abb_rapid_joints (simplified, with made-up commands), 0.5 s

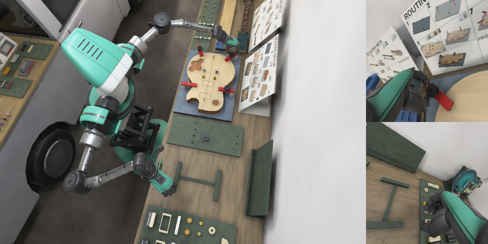R joints 116 92 -87 119 71 -86 51, 452 -414 208, 0 0 -100, 91 -42 0, 28, tips 15 25 124, 21 68 125, 4 69 125, -12 69 122, -27 71 109. L joints 118 64 -120 68 81 -50 35, 625 527 87, 0 1 -100, -91 -42 0, 32, tips 7 -37 120, 24 -84 125, 6 -84 126, -10 -40 66, -21 -39 60. Torso joints 232. Base. Camera 648 -576 1303, -17 40 -90, 97 23 -8
T_ROB_R: MoveAbsJ [116.2,91.5,-86.7,119.4,71.4,-86.0,50.7], v10, fine, tool0;
T_ROB_R: g_MoveTo 27.9;
T_ROB_R: Set_thumb [15.2,25.5,124.1];
T_ROB_R: Set_index [21.3,68.1,125.4];
T_ROB_R: Set_middle [4.2,68.7,125.1];
T_ROB_R: Set_ring [-12.2,69.2,121.5];
T_ROB_R: Set_little [-27.1,71.1,108.7];
T_ROB_L: MoveAbsJ [117.7,63.8,-119.7,68.2,81.4,-50.2,35.2], v10, fine, tool0;
T_ROB_L: g_MoveTo 31.6;
T_ROB_L: Set_thumb [7.3,-37.5,119.7];
T_ROB_L: Set_index [23.8,-83.9,125.3];
T_ROB_L: Set_middle [5.9,-84.2,125.5];
T_ROB_L: Set_ring [-9.9,-40.3,66.0];
T_ROB_L: Set_little [-21.5,-38.6,59.8];
Set_torso [231.6];
Set_base [0.0,0.0,0.0];

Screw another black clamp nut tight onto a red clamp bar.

T_ROB_R: MoveAbsJ [116.2,91.5,-86.7,119.6,71.4,-86.1,50.8], v10, fine, tool0;
T_ROB_R: g_MoveTo 28.1;
T_ROB_R: Set_thumb [15.2,25.4,124.9];
T_ROB_R: Set_index [20.5,68.2,125.4];
T_ROB_R: Set_middle [4.4,68.8,124.9];
T_ROB_R: Set_ring [-12.2,69.8,121.6];
T_ROB_R: Set_little [-27.6,71.6,108.7];
T_ROB_L: MoveAbsJ [117.7,63.5,-119.6,69.2,81.2,-50.4,36.4], v40, fine, tool0;
T_ROB_L: g_MoveTo 57.7;
T_ROB_L: Set_thumb [17.4,-10.3,124.5];
T_ROB_L: Set_index [23.7,-83.9,125.4];
T_ROB_L: Set_middle [5.9,-84.3,125.6];
T_ROB_L: Set_ring [-9.9,-40.3,65.4];
T_ROB_L: Set_little [-21.3,-38.6,59.8];
Set_base [-0.2,-0.9,-0.1];
